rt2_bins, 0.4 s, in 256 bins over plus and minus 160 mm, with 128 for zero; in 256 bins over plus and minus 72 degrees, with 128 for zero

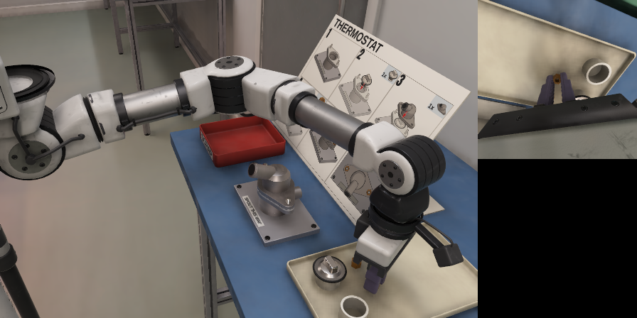R 639 -432 26, 0 0 -100, -95 -31 0, 14. Camera 231 -688 568, 42 69 -58, 86 -52 0

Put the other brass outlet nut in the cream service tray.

0 128 128 125 128 128 128 245
